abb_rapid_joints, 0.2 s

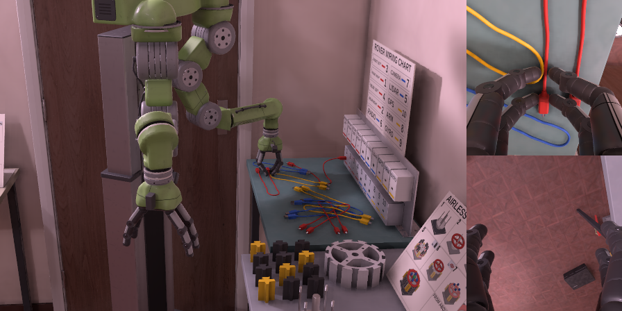R joints 63 5 74 40 105 165 38, 296 -618 265, 0 0 -100, 100 7 0, 126, tips 18 -74 147, 18 74 147, -18 74 147, -18 -74 147. L joints 57 -47 63 73 34 -108 6, 222 421 15, -1 1 -100, -88 -47 0, 8, tips 18 12 147, 18 -12 147, -18 -13 147, -18 14 147. Torso joints 824. Base. Camera 847 -1629 918, -33 87 -37, 93 36 1
T_ROB_R: MoveAbsJ [62.8,4.7,73.7,39.8,104.7,165.0,37.9], vmax, fine, tool0;
T_ROB_R: g_MoveTo 126.1;
T_ROB_R: Set_thumb [18.4,-73.8,146.7];
T_ROB_R: Set_index [18.4,73.7,146.7];
T_ROB_R: Set_middle [-18.4,73.7,146.7];
T_ROB_R: Set_ring [-18.4,-73.7,146.7];
T_ROB_L: MoveAbsJ [57.2,-47.0,63.5,73.1,34.0,-108.3,5.9], vmax, fine, tool0;
T_ROB_L: g_MoveTo 7.8;
T_ROB_L: Set_thumb [18.5,12.2,146.8];
T_ROB_L: Set_index [18.4,-11.6,146.7];
T_ROB_L: Set_middle [-18.4,-13.3,147.4];
T_ROB_L: Set_ring [-18.4,13.5,147.4];
Set_torso [824.5];
Set_base [0.0,0.0,0.0];

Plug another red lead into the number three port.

T_ROB_L: MoveAbsJ [57.2,-47.4,64.2,73.3,34.5,-109.2,6.2], vmax, fine, tool0;
T_ROB_L: g_MoveTo 7.0;
T_ROB_L: Set_thumb [18.5,12.0,146.8];
T_ROB_L: Set_middle [-18.4,-9.8,145.9];
T_ROB_L: Set_ring [-18.4,8.6,145.9];
Set_base [0.1,0.1,0.0];
